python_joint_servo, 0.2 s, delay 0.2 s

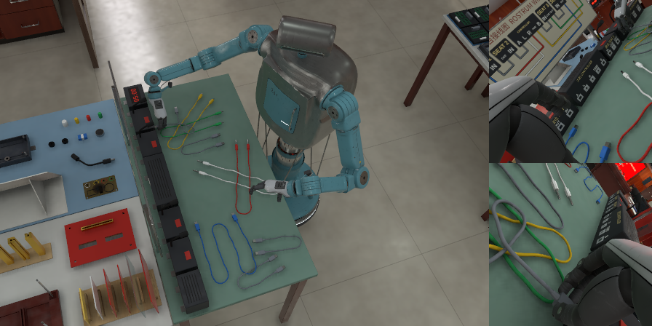R joints 32 39 -9 62 78 -78 -89, 505 -394 36, 15 1 -99, 32 94 6, 11, tips 16 35 123, 21 61 125, 4 62 125. L joints 7 36 10 122 73 -77 -32, 422 254 183, 19 -23 -96, -61 73 -29, 96, tips 15 12 123, 21 -106 124, 4 -106 125. Torso joints 348. Base. Camera 1108 845 1795, -37 -40 -84, -77 63 4
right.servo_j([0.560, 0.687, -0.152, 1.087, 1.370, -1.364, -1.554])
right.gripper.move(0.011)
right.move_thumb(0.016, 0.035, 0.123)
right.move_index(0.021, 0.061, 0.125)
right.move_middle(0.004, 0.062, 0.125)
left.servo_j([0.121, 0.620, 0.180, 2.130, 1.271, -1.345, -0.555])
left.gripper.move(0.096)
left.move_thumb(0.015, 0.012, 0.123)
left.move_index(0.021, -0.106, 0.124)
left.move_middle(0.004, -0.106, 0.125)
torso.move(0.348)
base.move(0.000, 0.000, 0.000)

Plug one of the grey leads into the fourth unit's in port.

right.servo_j([0.561, 0.682, -0.146, 1.080, 1.368, -1.339, -1.584])
right.gripper.move(0.000)
right.move_thumb(0.017, 0.054, 0.116)
right.move_index(0.021, 0.048, 0.120)
right.move_middle(0.005, 0.056, 0.122)
left.servo_j([0.122, 0.620, 0.178, 2.128, 1.270, -1.345, -0.555])
